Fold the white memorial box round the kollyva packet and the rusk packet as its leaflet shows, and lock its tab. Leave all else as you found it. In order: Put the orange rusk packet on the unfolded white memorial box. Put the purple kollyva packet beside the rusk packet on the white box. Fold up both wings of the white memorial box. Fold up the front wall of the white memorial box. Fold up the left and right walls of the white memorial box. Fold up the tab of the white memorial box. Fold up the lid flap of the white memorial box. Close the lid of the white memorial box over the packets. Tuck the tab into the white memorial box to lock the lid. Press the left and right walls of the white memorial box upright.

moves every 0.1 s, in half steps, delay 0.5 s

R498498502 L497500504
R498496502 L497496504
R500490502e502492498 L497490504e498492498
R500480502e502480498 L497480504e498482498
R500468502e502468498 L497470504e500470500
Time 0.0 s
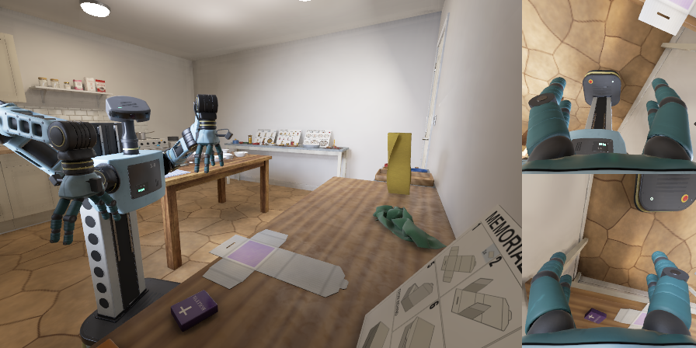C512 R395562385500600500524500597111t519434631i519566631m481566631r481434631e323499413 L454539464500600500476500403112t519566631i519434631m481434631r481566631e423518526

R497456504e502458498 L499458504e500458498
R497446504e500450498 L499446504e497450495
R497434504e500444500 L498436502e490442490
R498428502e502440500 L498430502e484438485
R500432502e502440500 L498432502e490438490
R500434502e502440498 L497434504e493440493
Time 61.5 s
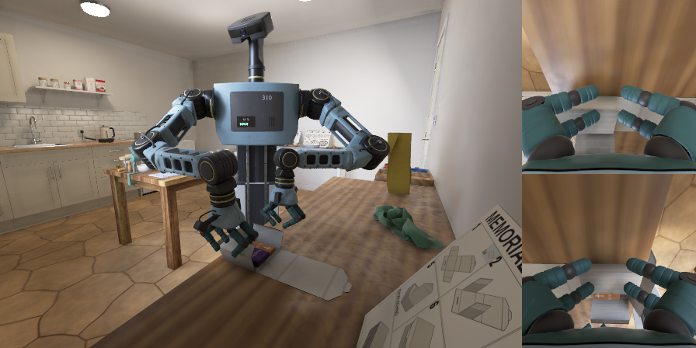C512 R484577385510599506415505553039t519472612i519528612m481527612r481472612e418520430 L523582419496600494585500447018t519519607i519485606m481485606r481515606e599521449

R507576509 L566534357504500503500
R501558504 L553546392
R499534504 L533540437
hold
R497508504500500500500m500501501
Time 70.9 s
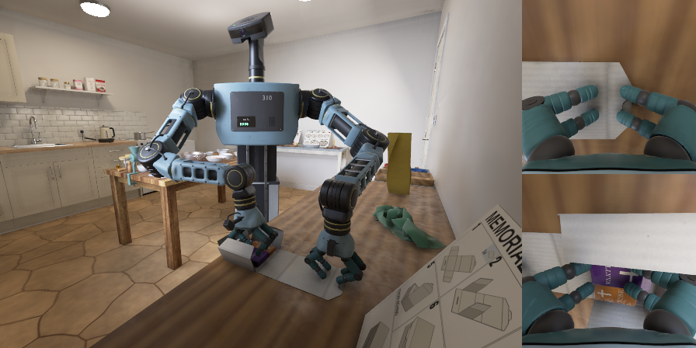C512 R497589398517598489417520552039t519472612i519528612m481528612r481472612e418528436 L546595378501600502584500446023t519520609i519480609m481479610r481518608e587519437

L529482483m500501499
L532492481m500502499r500504502
L527506482498500500500
L519512487494500499500r500501500
L509516493r500499499
L505516497
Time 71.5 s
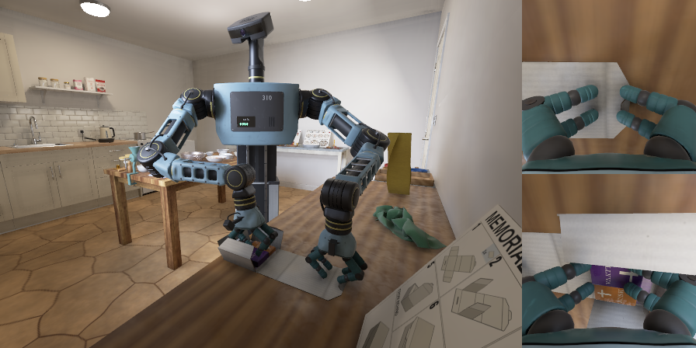C512 R497589398517598489417520552039t519472612i519527612m481527612r481472612e418528436 L548593377500600503584501446023t519520609i519480609m481479610r481518608e588518437

hold
L500506500
hold
Ri500507503
hold
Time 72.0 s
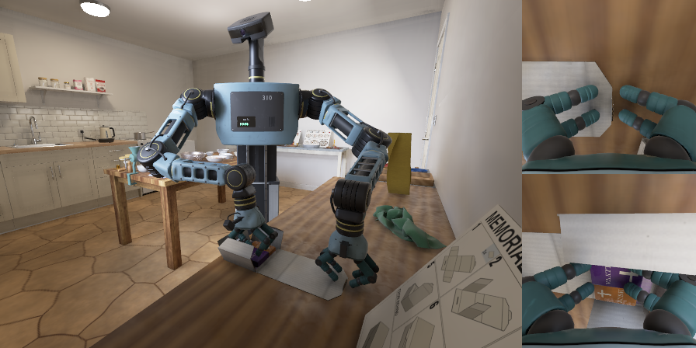C512 R497589398517598489417520552039t519472612i519527612m481527612r481472612e418528436 L552595375501600501584500446023t519520609i519480609m481480609r481521609e589518438

hold
Li500500501m500499501
Lt500495500i500505500m500504500r500495500
R497512504 L500504500
Lt500495500i500505500m500505500r500495500
Lt500495500i500504501m500504501r500495500
L502504502t500495500i500504501m500504501r500495500
Lt500495500i500504501m500504501r500495500
L502500502495500493500t500495500i500504501m500504501r500495500
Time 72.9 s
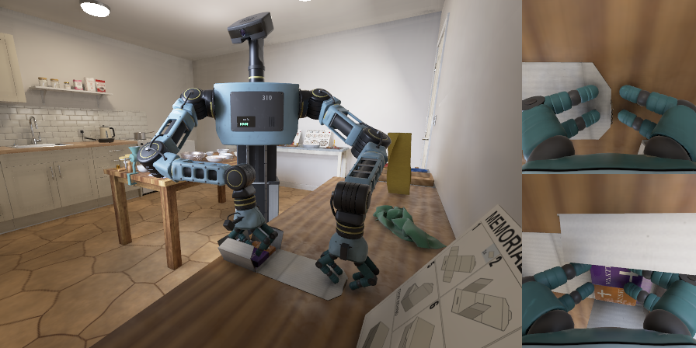C512 R497589398517598489417520552039t519472612i519527612m481527612r481472612e418528436 L552596375501600500584500446019t519517609i519482609m481482609r481518609e588518438

L497496504489500484500t500495500i500504501m500504501r500501500
L493490505482500473500t500495500i500504501m500504501r500502500
L488484508478500464500t500497500i500505500m500504500
L484480509476500461500t500499500i500501500m500501500r500499500
L482478511475500459500t500497497i500505496m500504497r500493496
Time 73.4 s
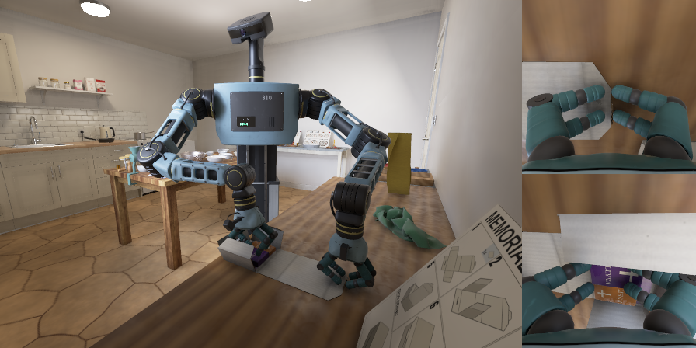C512 R497589398517598489417520552039t519472612i519528612m481527612r481472612e418528436 L552596375501600500584500446004t519509609i519489608m481489608r481511609e589518438

L482478511475500459500t500493494i500510491m500509492r500486491
L482480509473500459500t500489490i500517485m500515487r500482485
L484482509473500459500t500489490i500517484m500514487r500485487
L486484508475500459500e461500479
Rm500509505 L489486506478500466500i500516485m500513488e465496480
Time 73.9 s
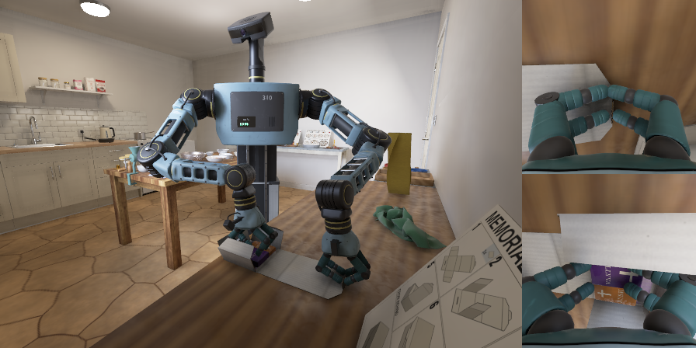C512 R497589398517598489417520552039t519472612i519528612m481527612r481472612e418528436 L552594375520597488582477448000t519505610i519492610m481493609r481512610e588518437

L493490503486500477500e474494483
hold
hold
hold
hold
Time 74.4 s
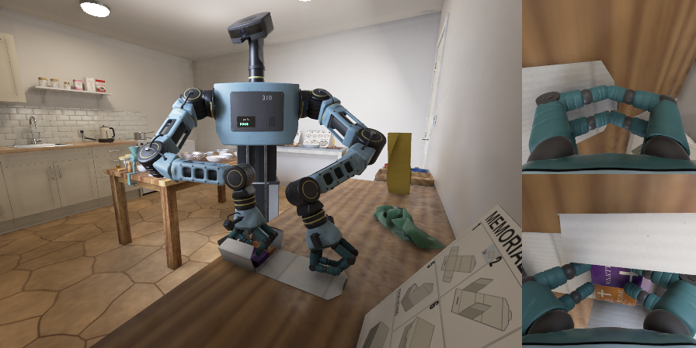C512 R497589398517598489417520552039t519472612i519528612m481527612r481472612e418528436 L549590377545585472571447455000t519504607i519494608m481496606r481506607e582518434

R501498506 L502498500507500509500t500492492i500514487m500511490r500488489
R511486506 L506498499513500520500t500501497i500504494m500501497r500497496
R540480491497500495500i500506503m500509504 L509498497518500527500t500511501i500491500m500489502r500509501
R575478468495500493500 L511498498519500532500t500514502i500486502m500485503r500513503
R601478447494500489500i500499498m500504500 L511498498520500534500m500487503r500512503
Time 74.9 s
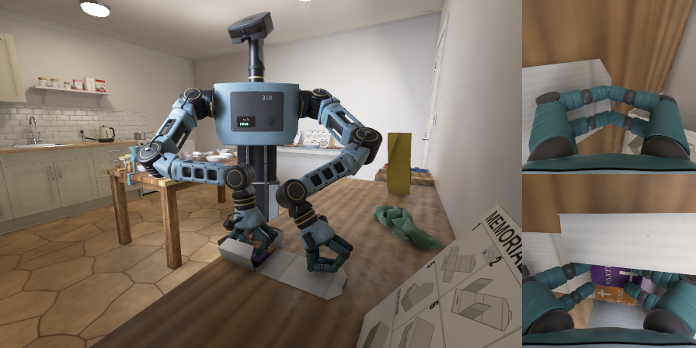C512 R497589398517598489417520552039t519472612i519528612m481528612r481472612e418528436 L549589377551580468567440457000t519504607i519494608m481496606r481506607e581518433

R611482436494504487500i500497497m500497497 L513500496520498534500t500507501
R595488433501512482500i500497497m500495496 L513502496520498534500
R575494434510522477500 L511504496520500534500
R551498438517530473500 L511506496520500534500
R537500441522536469500m500499499 L509508495520500534500
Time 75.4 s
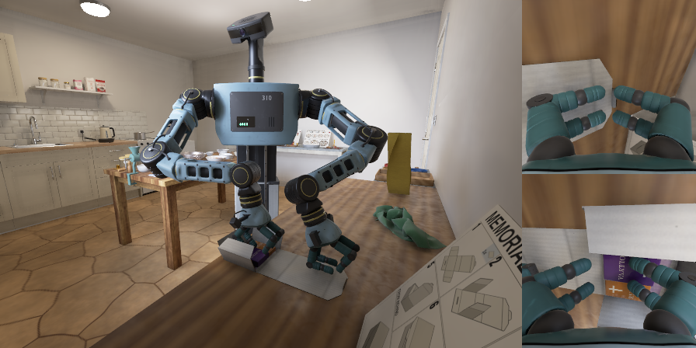C512 R506586394520597488418523552042t519472612i519531615m481533616r481472612e426528433 L550589376537590477576456452017t519517609i519484609m481484608r481516609e586516435

R528502444522536469500 L509512495519500532500
R523506447522536469500 L507518495515500529500
R518518456519530475500 L504522499512500522500
R514532468514524480500 L502524500509500516500
R507538481508516487500 L500520502
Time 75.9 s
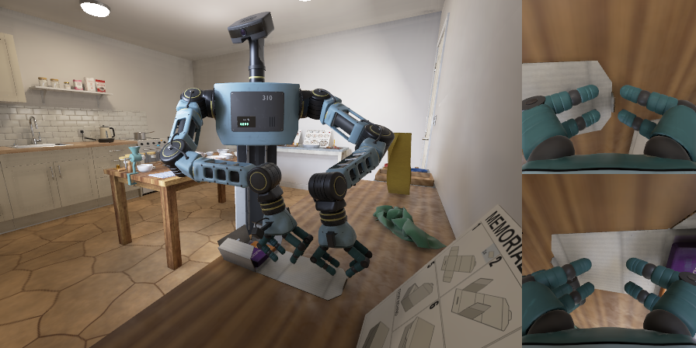C512 R521585382532594491429530564039t519472612i519528612m481528612r481472612e440526430 L552591376516598491583482448023t519520609i519480609m481481609r481520609e591515437

R501536492 L498516502
R498522498 L498510502
hold
R498508502i500502502 L500502502
Ri500503503
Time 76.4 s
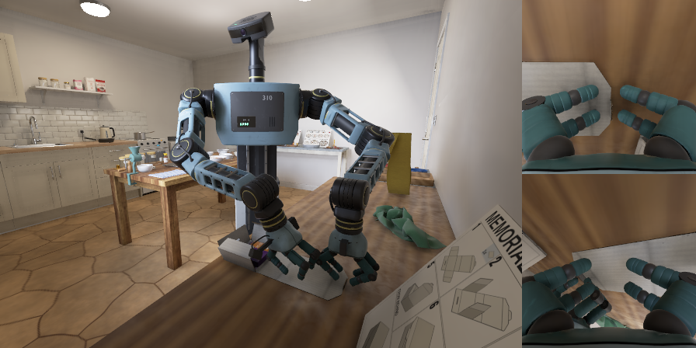C512 R525590373545589496447530580039t519472612i519528612m481528612r481472612e448526430 L553595375501600500585499447023t519520609i519480609m481481609r481520609e590516437

hold
Ri500504504 Lm500499500
Ri500505505 Lt500495500i500505500m500505500r500495500
Ri500506505 L500502498
Lt500495500i500505500r500495500
Ri500507506 L501504496t500495500i500505500m500505500r500495500
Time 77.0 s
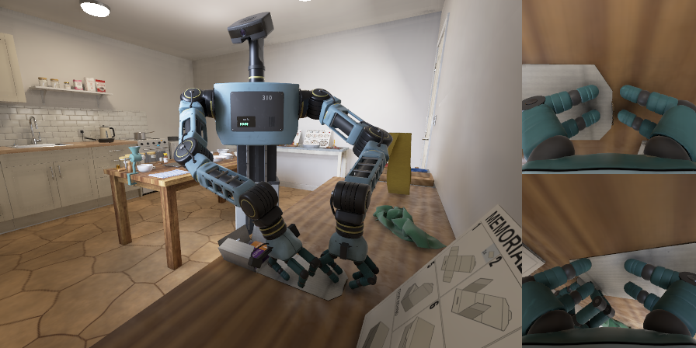C512 R525592373545589495449530581036t519472612i519525609m481528612r481472612e449526431 L552596375501600500585500447023t519520609i519481609m481481609r481520609e589517437

Lt500495500i500504501m500504501r500495500
Ri500508506 Lt500495500i500504501m500504501r500495500
Lt500495500i500504501m500504501r500497500
Ri500509506 L500500500497500495500t500495500i500504501m500504501r500501500
Ri500510506 L500496500493500491500t500495500i500504501m500504501
Li500504501m500504501
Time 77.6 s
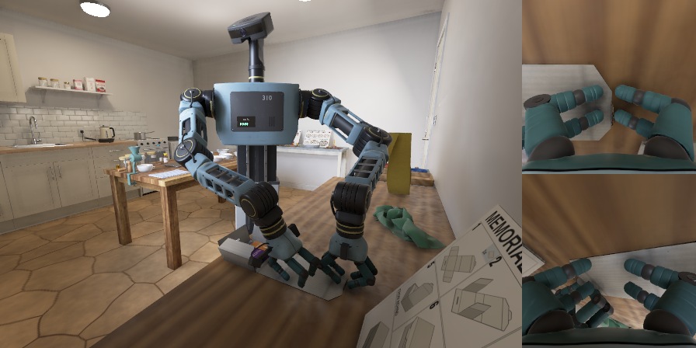C512 R525592373545589495449530581036t519472612i519525610m481528612r481472612e449525430 L553596375501600500585500447010t519513609i519487608m481487608r481513609e589517437

Ri500510506 L500496500t500497497i500504497m500504497r500493496
Ri500511506 Lt500493493i500511490m500510491r500485490
Lt500489490i500517484m500515486r500481485
Ri500511506 Lt500489490i500517484m500515485r500482485
Ri500511506 Li500516486m500515486
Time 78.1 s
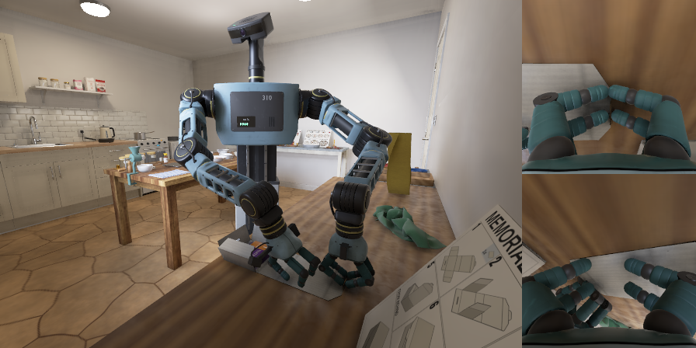C512 R525591373545589495449530581037t519472612i519525611m481528612r481472612e450525430 L553596375503600498585496447000t519506610i519492609m481493609r481512609e589517437

Ri500512506 L498498502498500498500r500484486
L498492502494500489500
L495486503487500480500
L493480505482500473500
Ri500512507 L491478507481500470500
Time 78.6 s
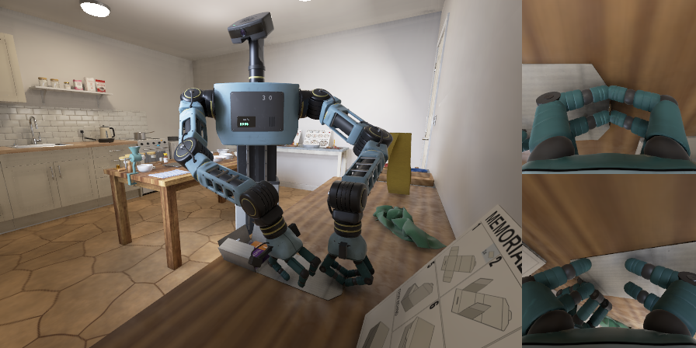C512 R525591373545589495449530581037t519472612i519526611m481528612r481472612e449525430 L553596375505600497584495447000t519504607i519495608m481495608r481507608e590517437

Ri500513507 L487478506479500468500
L484478507480500466500
L483480507480500466500
L482482509480500466500
L482484509479500468500
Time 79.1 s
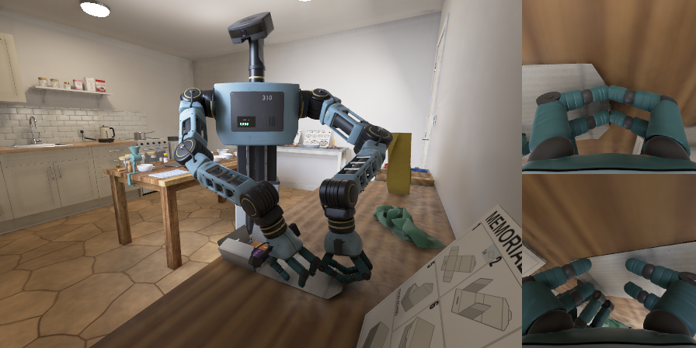C512 R525591373545589495449530581038t519472612i519527611m481528612r481472612e450525430 L553594375517598490583480448000t519504607i519495608m481495608r481507608e590516437

Ri500513506 L482486509482502473500
L485490505487502480500
hold
hold
Ri500514506
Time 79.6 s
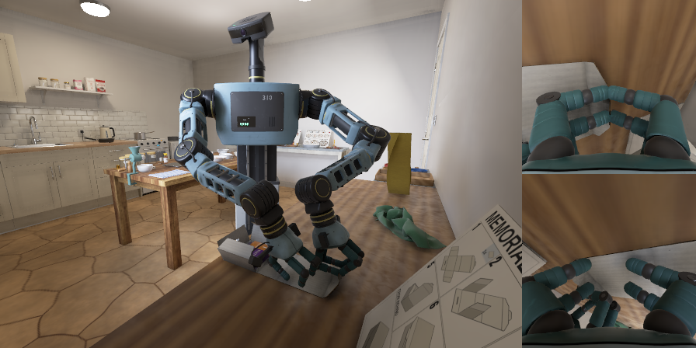C512 R525591373545589495449530581038t519472612i519527612m481528612r481472612e450525430 L551590376539589476575454453000t519504607i519495608m481496608r481507608e586516435

hold
hold
Lt500492493i500513488m500512488r500486488
Lt500501498i500503495m500502495r500496495
Lt500511501i500491500m500490500r500508500
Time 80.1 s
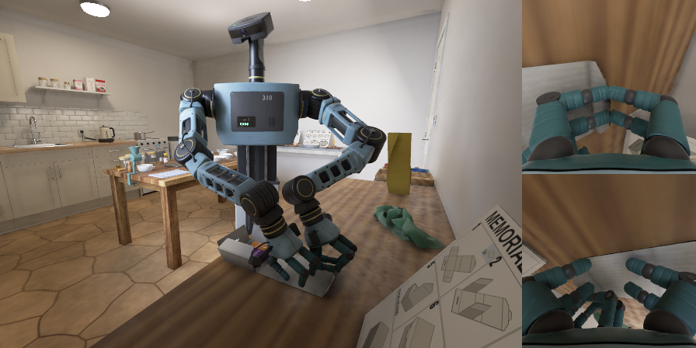C512 R525591373545589495449530581038t519472612i519527612m481528612r481472612e450525430 L550589377545585472572447455000t519504607i519495608m481496608r481507608e584517434

Lt500512501i500486501m500486501r500512501
Lt500512502i500487503m500485502r500513502
Li500492502m500492502r500508501
Ri500515506 Lr500503501
hold
L502504500505498507500
L507510497515498517500
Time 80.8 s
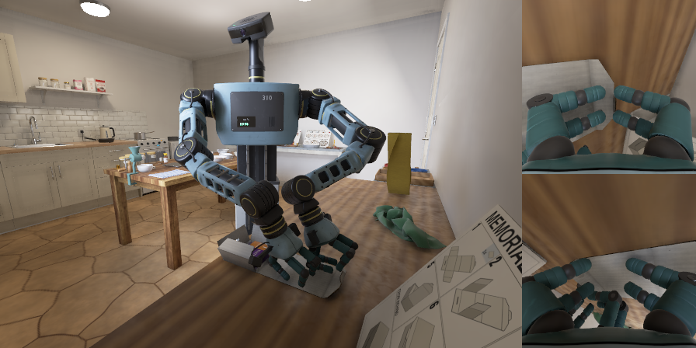C512 R525591373545589495449530581038t519472612i519527612m481528612r481472612e450525430 L549589377545585472571447455017t519516608i519484608m481483608r481517609e583517434

L513516494528496535500
L518520491539498554500
L516520491540498562500
L507518495533500555500
L496516501517500531500
Ri500516506 L486514508499500504500
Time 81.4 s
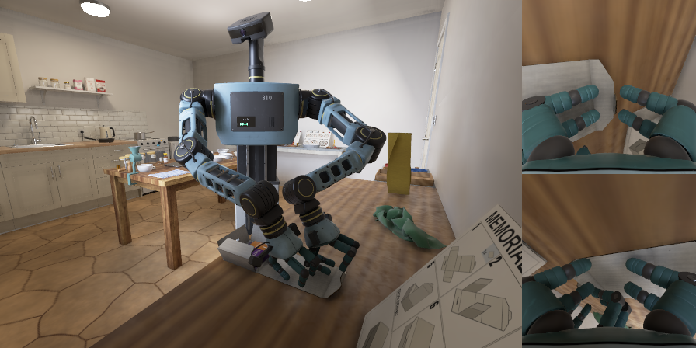C512 R525591373545589495449530581038t519472612i519527612m481528612r481472612e450525430 L550590377541588476574452453023t519520609i519481609m481480609r481520610e585517434

L482508511489500484500
L482502511484500475500
L484496509481500470500r500499499
L484494507480500466500
L482490509481500470500
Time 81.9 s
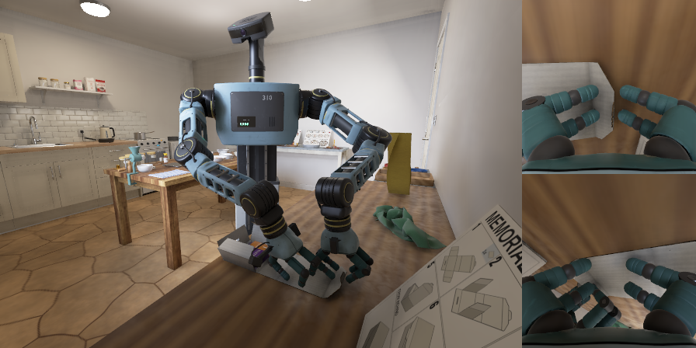C512 R525591373545589495449530581038t519472612i519527612m481528612r481472612e450525430 L551594376512599497584488447023t519520609i519480609m481480609r481520610e588517436

L478486512489502482500r500496498
L471484517502502502500t500498500r500495498
L464484522518502527500r500494498
L459486523530500548500t500498499r500493497
L459490523540500562500t500498499
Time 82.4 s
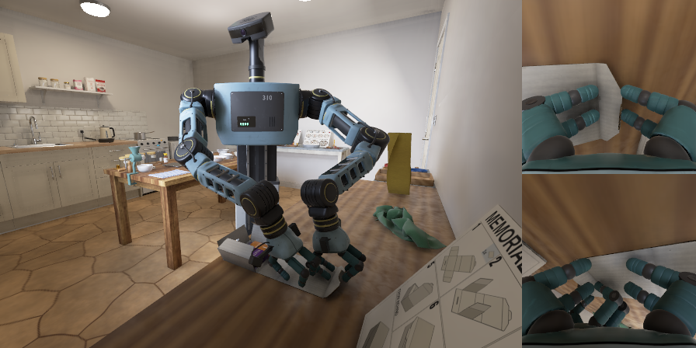C512 R525591373545589495449530581039t519472612i519527612m481528612r481472612e450525430 L549594377529595486580468450024t519521609i519480609m481480609r481523610e585518435

L464494520542500564500
L469496517538500561500r500496498
L475500514528500550500t500501501
L482504511517500531500
L486508508t500501500r500498499
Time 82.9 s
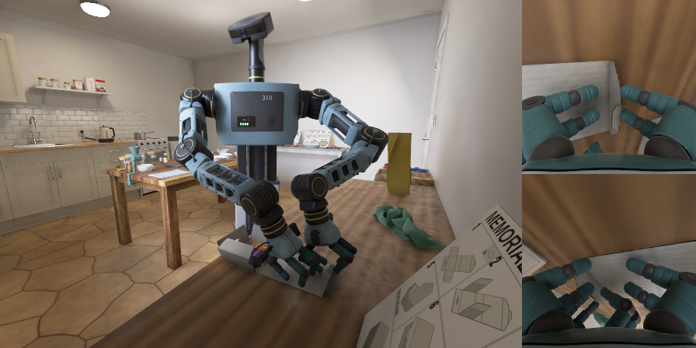C512 R525591373545589495449530581039t519472612i519527612m481528612r481472612e450525430 L543591382515599494584484447023t519519609i519480609m481480609r481519609e587517436

L491508507r500499500
L495508505r500502501
Lr500503502
hold
Lr500503502
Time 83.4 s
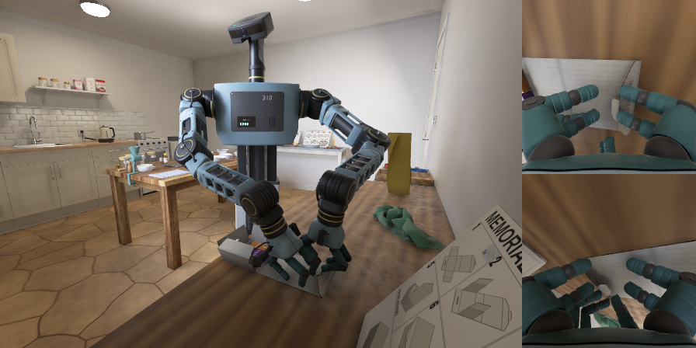C512 R525591373545589495449530581039t519472612i519527612m481528612r481472612e450525430 L537591384485598512583519448023t519520609i519480609m481480609r481517607e589519438

hold
Lr500503502
Lt500499501r500504502
L505494497
L512480492r500505503
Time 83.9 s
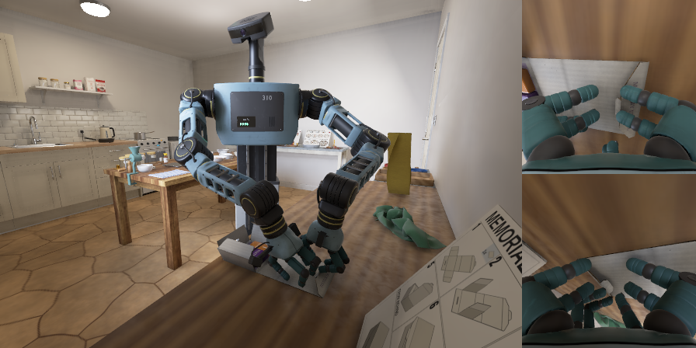C512 R525591373545589495449530581039t519472612i519527612m481528612r481472612e450525430 L537592385484598513583520448024t519520609i519480609m481480609r481517608e588519438

R497502504 L523466484
R495486503 L537460476
R484456509i500516506e463510502 L535466463t500500499r500501500
R461418526i500514505e424514503 L524476454498498502500r500498499
R433396549495494503500i500506501e391516507 L508486457495498503500
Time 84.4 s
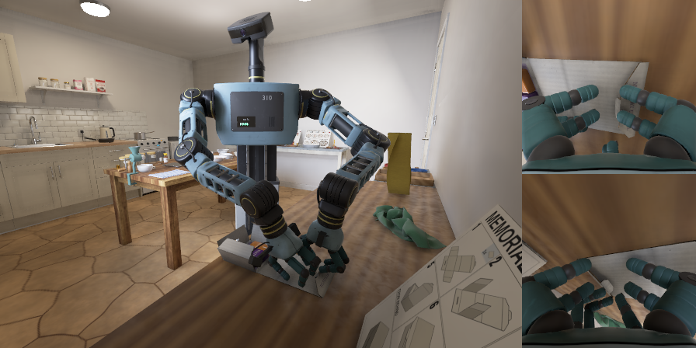C512 R525591373545589495449530581039t519472612i519527612m481528612r481472612e450525430 L537591385484598513583520448023t519519610i519480609m481480609r481520609e589519438

R405398579489480514500i500494495 L499494471r500498499
R383424612478462531500i500492494
R370458640469446547500i500493495 L499498496498500500500
R357490654471444552500i500496497
R345510654482456546500
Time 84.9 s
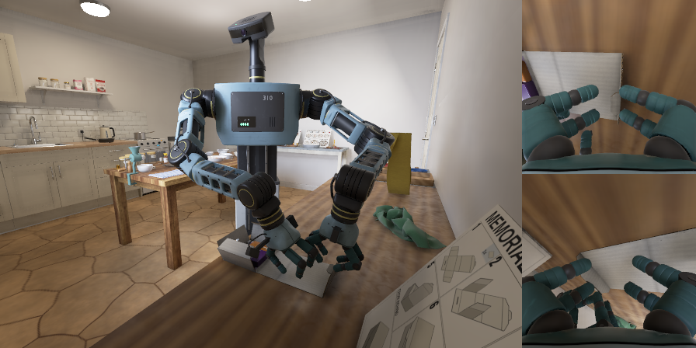C512 R521582375545589495449531580048t519472612i519537619m481528612r481472612e440527431 L543585377483598512583521448023t519519609i519480609m481480609r481521610e589516436

R346522640499488530500i500499499
R357526619511530516500
R386526592519568505500
R422522563523594498500
R450520542523608494500
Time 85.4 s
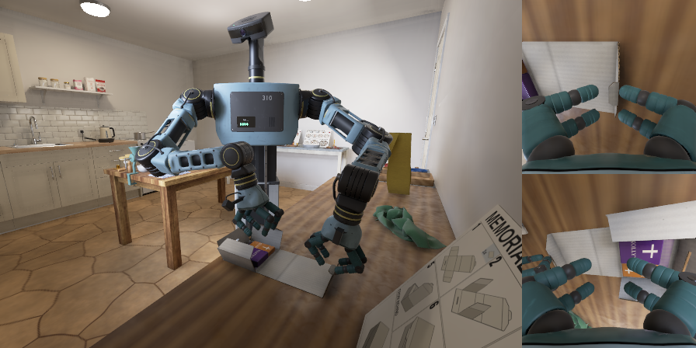C512 R497573399524596487422527557039t519472612i519528612m481528612r481472612e413527437 L543585375483598511583521448023t519519609i519480609m481480609r481520609e588516435

R467518529522616492500
R476516522520618491500
R476516520518618491500
R478516521518618489500
R478516521518618489500
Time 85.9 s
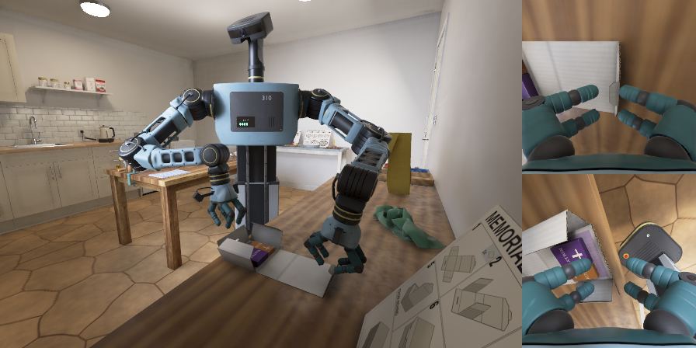C512 R475578416516598490450517585039t519472612i519527612m481528612r481472612e396526451 L542585375483598511583521448023t519519609i519480609m481480609r481520609e588516435

R483514517516600491500
R488508510511566496500
hold
hold
hold
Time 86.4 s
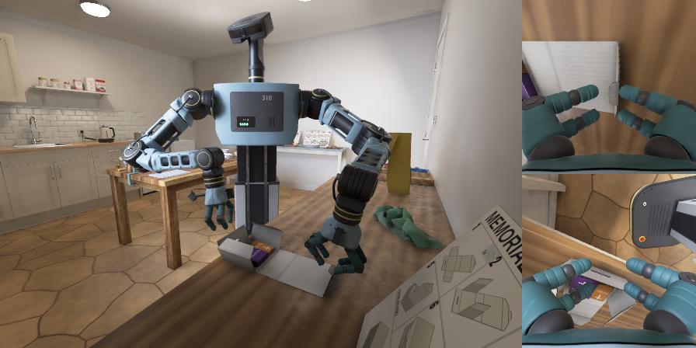C512 R471581420515598490527505596039t519472612i519527612m481528612r481472612e394530460 L543585375483598511583521448023t519519609i519480609m481480609r481520609e588516435

R500500502
hold
hold
R502492500493498491500t500493506i500508506m500508506r500492506 Lt500506501i500495500m500495500r500505500
R503488496489498482500t500485516i500521519m500520519r500480519 Lt500508503i500492502m500492502r500507502
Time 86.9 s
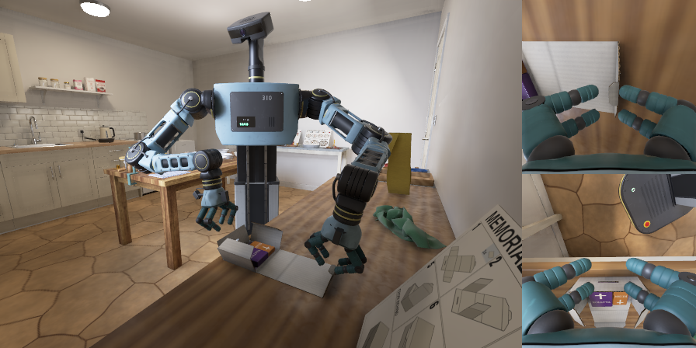C512 R469582421514599491553500585039t519472612i519527612m481528612r481472612e394531463 L542585375483598511583521448023t519519609i519480609m481480609r481520609e588516435

R509506493484498475500t500470518i500526518m500526518r500474518
R516532489482498473500 L500502502i500496502m500496502r500504502
R529546485482498473500i500514504m500514504r500486504 L503514505
R536544480484500475500m500507501 L505530505500498500500i500499501
R541530477487500480500m500504500r500496500 L505542507
R538516478 L501546506
R529506485 L492538509
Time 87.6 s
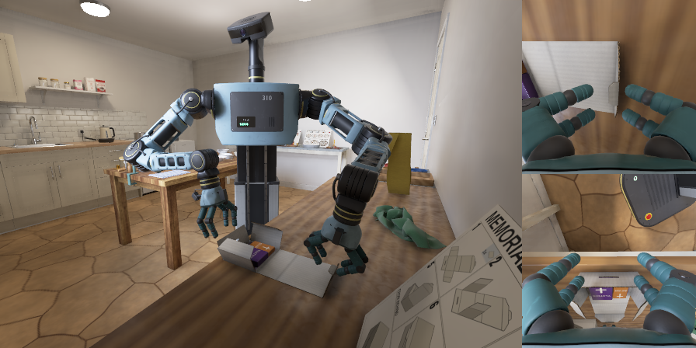C512 R471583420525596485552500585091t519444631i519551630m481552630r481448630e391529467 L543585375483598511583521448037t519527612i519473611m481473611r481526611e588516435

L483524513
L477510516
L472502520
L479496515
L486488512
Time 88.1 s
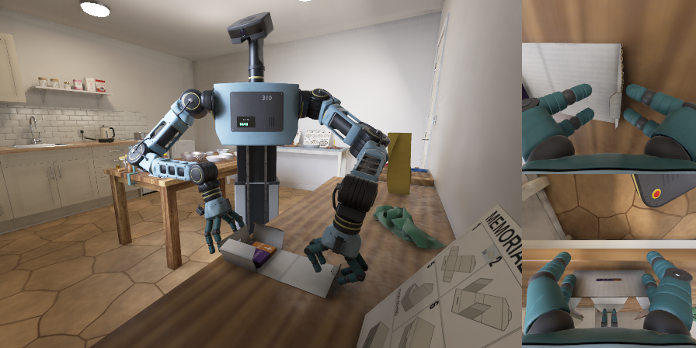C512 R478589416536591478552500585102t519441631i519559631m481559631r481441631e393532469 L543592376483598511583521449038t519527612i519473612m481473612r481527612e586518436

L490474508
L490458508
L484444511
L477434514
L470426519
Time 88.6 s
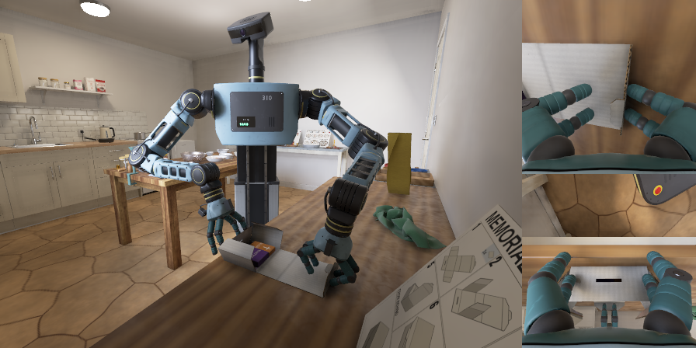C512 R479589415537590478552500585102t519441631i519559631m481559631r481441631e394533468 L539593379483598511583520449039t519528612i519473612m481473612r481528612e586519436

L465420524
L456416529
R502500502 L447412533r500499499
L436414540e495476483
Rr500500501 L427418546
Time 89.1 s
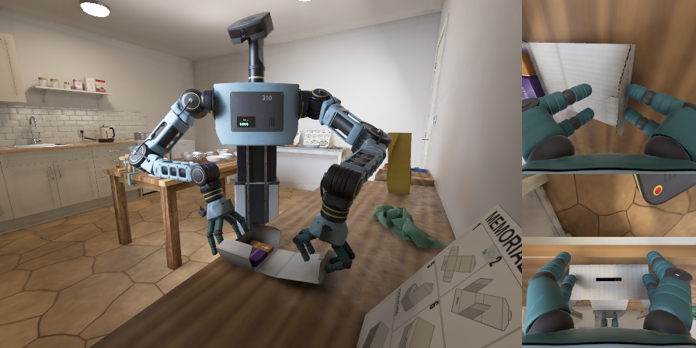C512 R479589415537590478552500585102t519441631i519559631m481559631r481441631e394533468 L535581381483598510584520449039t519528612i519473612m481473612r481528612e589516436

L418428553
L409438557
Rr500501500 L400454564
L395468565r500501501
L395488567
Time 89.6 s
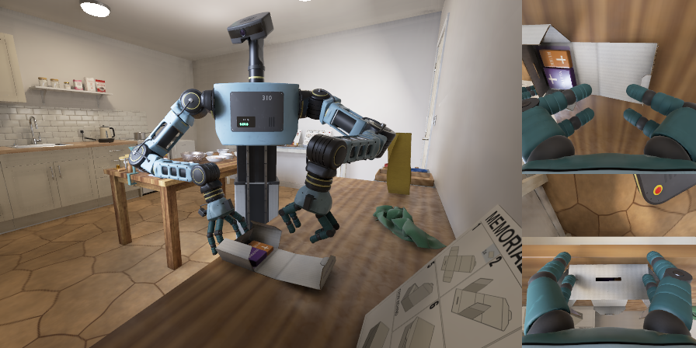C512 R479589415537590477552500585102t519441631i519559631m481559631r481441631e394533468 L525566387483598510584520449039t519527612i519473612m481473612r481527611e590512434

L400502564
L408518559
L422524551
L447520535
hold
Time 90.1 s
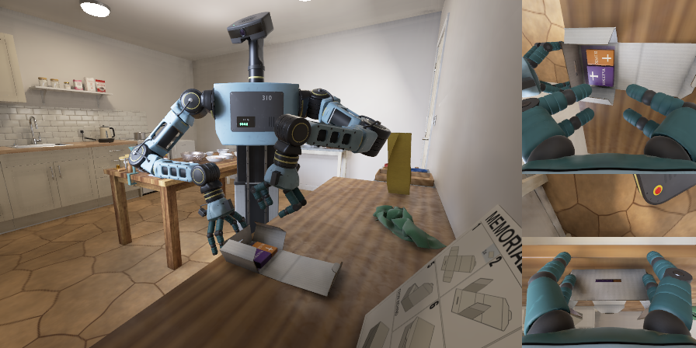C512 R479589415537590478552500585102t519441631i519559631m481559631r481441631e394533468 L506558398483598511584520449039t519527612i519472612m481473612r481528612e582512430

hold
L499502504
hold
hold
hold
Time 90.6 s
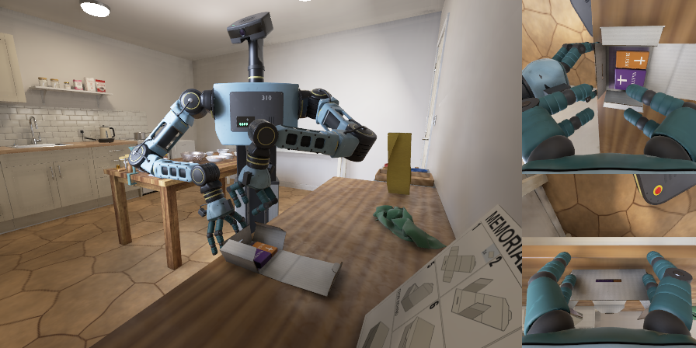C512 R479589415537590478552500585102t519441631i519559631m481559631r481441631e394533468 L492561407483598511583520449039t519527612i519472612m481473612r481528612e573515429

hold
L502498502
L504498503
hold
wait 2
L548494472
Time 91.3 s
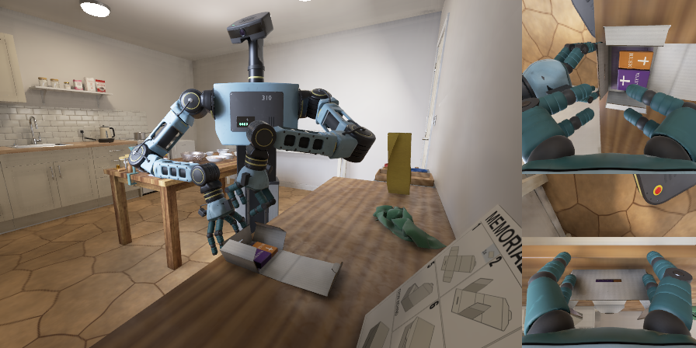C512 R479589415537590478552500585102t519441631i519559631m481559631r481441631e394533468 L492562407483598511583521449039t519527612i519472612m481473612r481528612e572515429

L595490444
L638490419500498502500
L654498411498498500500
L656516410
L654536411497500495500
L649556414495500493500
L644570418495500491500
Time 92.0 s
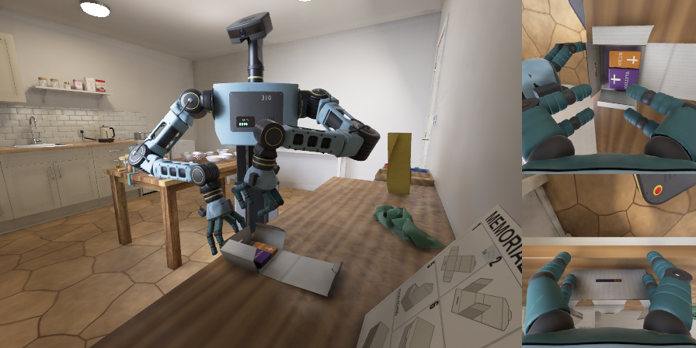C512 R478589415537590478552500585102t519441631i519559631m481559631r481441631e394533468 L502561401482598511583521449039t519527612i519472612m481473612r481528612e580513430

L628582427495500491500
L608590440495500491500
L574594460
L540594479
L516582493
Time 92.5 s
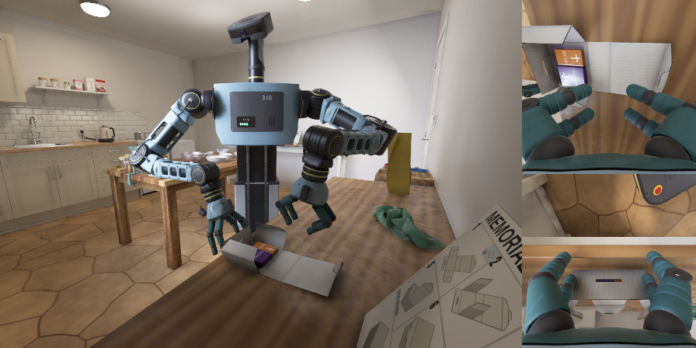C512 R479589415537590478552500585102t519441631i519559631m481559631r481441631e394533468 L532568383484598510584519449039t519527612i519472612m481473612r481528612e592511435

L502570500
L497556504
L497548506
L497532504
hold
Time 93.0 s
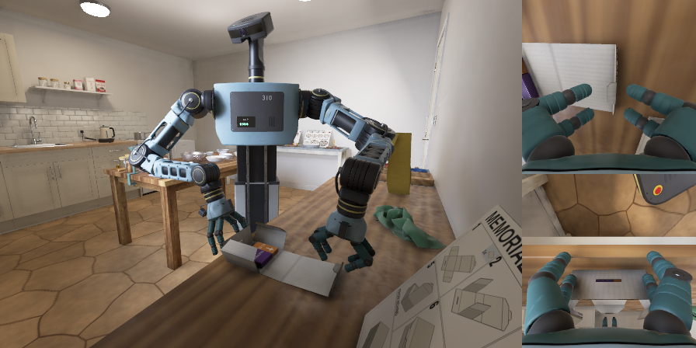C512 R479589415537590478552500585102t519441631i519559631m481559631r481441631e394533468 L547585374487599509584515449039t519527612i519472612m481473612r481528612e589514435

hold
hold
hold
L500500502498500500500t500497498i500503498m500503498r500497498
hold
